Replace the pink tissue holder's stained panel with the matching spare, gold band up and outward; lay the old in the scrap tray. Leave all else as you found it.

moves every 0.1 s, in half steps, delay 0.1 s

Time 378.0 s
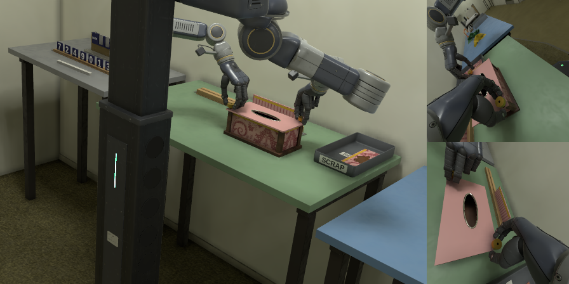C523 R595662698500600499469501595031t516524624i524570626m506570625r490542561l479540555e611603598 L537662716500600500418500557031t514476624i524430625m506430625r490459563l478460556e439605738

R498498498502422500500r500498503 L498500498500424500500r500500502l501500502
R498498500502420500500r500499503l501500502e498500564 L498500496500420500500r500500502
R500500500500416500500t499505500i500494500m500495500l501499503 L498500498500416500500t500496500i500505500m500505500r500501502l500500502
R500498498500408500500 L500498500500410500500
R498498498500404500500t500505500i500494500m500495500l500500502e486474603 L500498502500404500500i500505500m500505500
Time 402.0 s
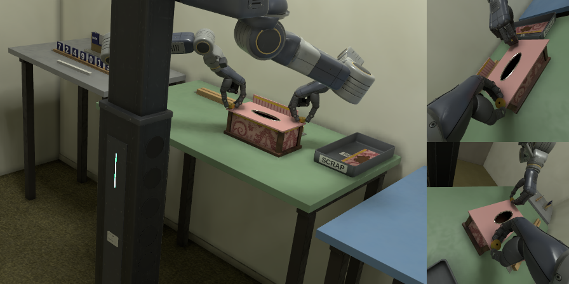C523 R595662698500600499407500535018t514530624i524562625m506564625r490540561l479540555e608606620 L537662716500600500404500471018t516470624i524437625m506437625r490460562l479460557e437627722

R500498498502592500500l500500498 L498500500498592500500t500489497i499507498r500500497l500500498e501414560
R500498498500588500500r500501497l500500498 L498500500500590498500r500500497l500500498
R500498498500588500500 L498498500500588498500
R500500498500588500500e479534455 L500498500500588500500r500499498l500499498
R500498498500590500500r499501499l500501499 L500500500500590500500
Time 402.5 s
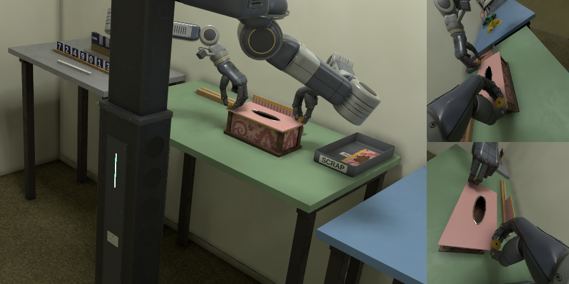C523 R595662698500600500464500593018t515531624i524563625m506564625r490541557l479540552e607612598 L537662716500600500415500552018t515470624i524437625m506436625r490460559l479460554e438607737

R500498498500590500500 L498498500498592500500
R500500498500590500500 L498498498498592500500t500489497r500499499l500499498
R502498498500594500500t501514496r500502499l500501499 L500500498500592500500e591484519
R502498498498596498500 L500498498500594498500t500491498i499506499m500506498r499499499
R502498498498588498500t501510497i499494498m500495498r500501500 L498498498500588498500t500495499i499503499m500503499e591476509
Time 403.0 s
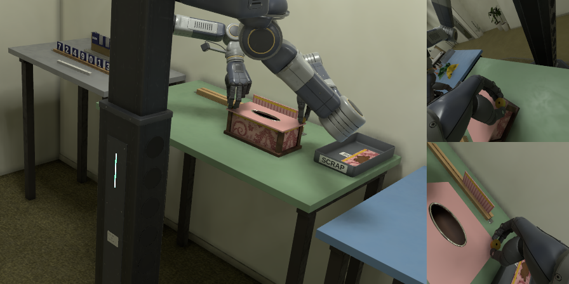C523 R595662698499600500547500588018t515530624i524563625m506564625r490542556l478542551e600624597 L537662716500600500484500599018t515470624i524437625m506437625r490458557l478458551e458604743

R502498498500556498500t500503499i500498499m500499499r500499500l500499501 L498498498500554500500t500498500i500501500m500501500r500500501
R502498498500512498500t500499500i500501500m500501500 L500500498502510500500t500500499i500499500m500499500r501501501l500500501
R502498498500458500500t500499500i500503500m500503500r500499500 L498500498502458500500t500502500i500498500m500498500
R500498498500418500500t500498500i500504500m500504500 L498500498500420500500t500503500i500497500m500497500e422520494
R500498498500402500500t500496500i500505500m500505500r500500501 L498498498500404500500t500503500i500496500m500496500
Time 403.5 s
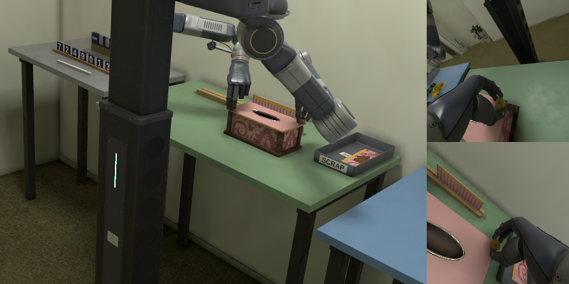C523 R595662698499600500557501582023t516528624i525565625m506566625r490542556l478541552e596628602 L537662716500600500495500600023t515473624i524435625m506435625r491459557l478458552e466603744

R500498498502402500500t499495500i499505500m500504500r500499502l501498502e540442466 L498498498500402500500i500496500m500496500r500500501l500501501e409516481
R500498498502406502500t500497500r500499506l501499505 L500498498500406500500t500502500i500497500r499501504l501502503
R500498498502408502500t500499500r500499505l501499505 L500498500500410500500i500498500l501502505
R500498500504410502500l500500503 L500500498500412500500e439504479
R500496500504410502500m501500500r500500502l500500502 L498500498498412500500r500500502l500500503e449512477
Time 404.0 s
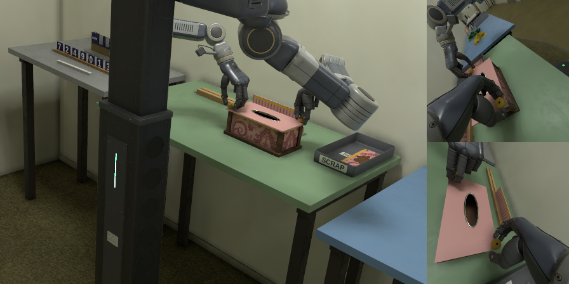C523 R595662697500600499473501596032t515523624i524570625m506570625r490540562l479539557e606615596 L537662716499600500420499559031t515476624i524430625m506430625r490460561l479461556e443607739

R500496500502412500500r500500502l500500502 L498498496498412500500r500500502l500500502e462548460
R500496500502412500500r500500502 L498498498500412500500r500500502l500500502e479570449
R500498500500410500500t500505500i500496500m500495500r500500503l501500502 L500500498502410500500t500496500i500505500m500505500r500500503l501500502
R500500500500406500500r500500502 L500500500502406500500
R498500500502402500500i500496500m500495500 L500498502500402502500i500506500m500505500
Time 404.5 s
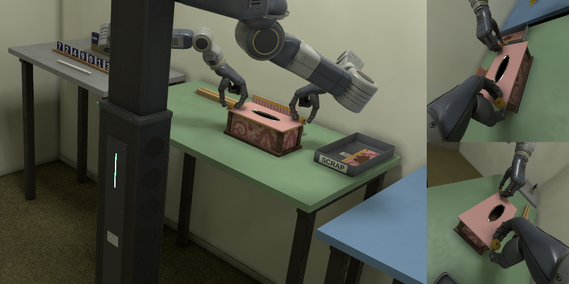C523 R595662698500600500407500536025t515527624i524568625m507567625r490540566l479539560e608607617 L537662716500600499404500472024t515473624i524434626m506434625r490460565l479461559e435624724

R498498498502402500500t500504500i500496500m500496500 L500500500500402502500t500497500i500504500m500504500
R500498498500424500500i500496500e479466583 L498500498502422502500
R500498498500462500500t500503499i499500500m500499499 L496500498502460502500m500501499
Rt499509497i499498499m500496498r500500498l500500498 Lt501492498i499504498m500504498r500500498l500500498
R500500496500498498500t500514496i499495498m499493497r500500497 Lt502490497i499506498m500505498r500500497
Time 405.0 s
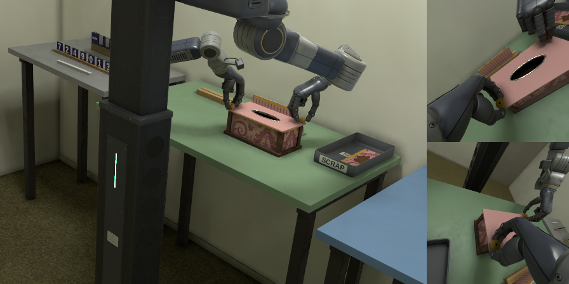C523 R595662698499600500401499483021t516529624i523565625m506565625r490540566l479539560e605602633 L537661716501600499432500427021t515472624i524437626m506436625r490460566l479461559e446637715

Ri500494498r500500497l501500497 Lr500500497l500500497
Rt500513496i500493498m500492497r500500497 Lt501491498i499507499m500506498r500500497
R498498498t499511497i499495499m500493498r500500497l501500497 Lr500500497l501499498
Rt499508498i499497499m500494498r500500497 Lr500500497l501499498
R498498498500508500500r500500497l500500498 L498500498500506500500t501488497i498507498m500506498r500499497l500499498
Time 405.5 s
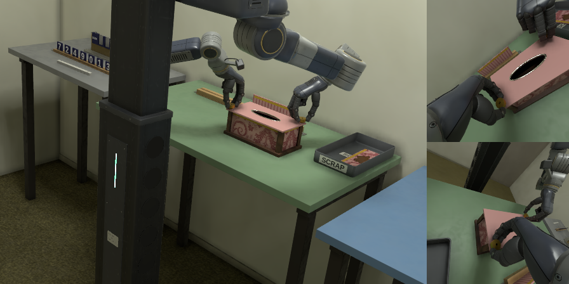C523 R595662698500600500402500483019t516530624i523564625m506564625r490540561l479539555e604601633 L537661716500600500432500427019t515471624i524437626m506437625r490460561l479460555e447637715

R498498498500540500500t499509498r500500497l500500498 L498500498500540500500t501486496i498508497m500507497l500500498
R500498498500576500500l500500498e520528423 L498500498500576500500r500499498l500500498
R500500498500594500500 L498500498500594500500t501485496r500499498l500499498
R500498498500598500500t500510497i500496499r499501499l500501499e511532401 L498500498498596500500
R500498498500594500500t501511497i499495499m500492497l500501499 L498500498498594500500
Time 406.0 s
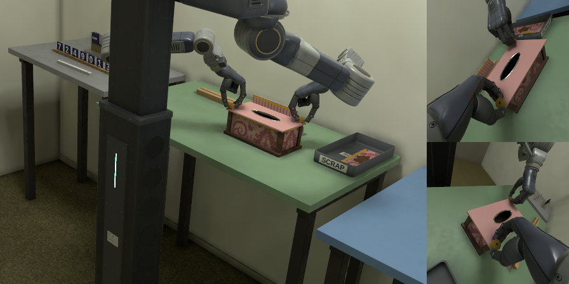C523 R595662698500600500408500538019t515530624i523564625m506565625r491540558l479539553e608607619 L537662716499600500403499474018t516470624i524437625m506437625r490459557l478459552e437626723

R500500498500590500500t501513496i499494499r500501499 L498500498498590498500t500487496i499509497r499499499l500500499
R500498498500590500500m500491497r500501499l500501499e494518428 L498500498498588498500e518444541
R500498498500590500500 L498500498500588498500
R500500500500588500500r500502499l500501499e478536457 L498500498500590498500
R500500500500588500500 L498500498498590498500
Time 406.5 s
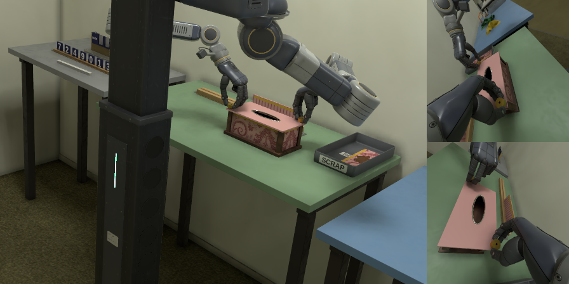C523 R595662698500600499467500594018t515531624i524564625m506564625r490541556l478541551e607613598 L537662716500600500416500554018t516470624i524437625m506437625r490458556l478459551e439607737

R500498500500590500500 L498500498498590500500
R500498498500592498500 L498500498500592500500
R500498498500594498500 L498500498500594500500e595478521
R502498500500596498500 L498500498500596500500
R502498498500582498500t501508498i499497499m500495498 L498498498500582500500t500492498i499505499m500504499
